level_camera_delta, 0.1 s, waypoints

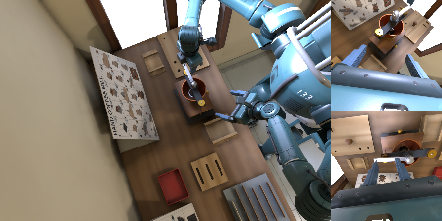R 9 985 504, 0 100 0, 49 0 -87, 42. L 145 1003 342, -60 68 42, 57 0 82, 100. Base. Camera 1241, -8 95 31, 100 9 0

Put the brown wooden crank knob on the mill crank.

R487503561500457501500 L500500500500500500500 B500500500
